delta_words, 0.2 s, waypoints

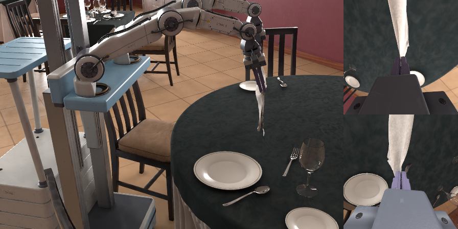R 340 581 1405, 30 95 -5, 94 -31 -17, 2. L 409 579 1776, 20 98 -4, -96 21 18, 2. Camera 839, -2 44 90, 100 4 0

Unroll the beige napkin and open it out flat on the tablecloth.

R left 44 up 2 away 10 tipaway 1 tipleft 3 close 2 L left 44 up 2 away 10 tipleft 2 close 2
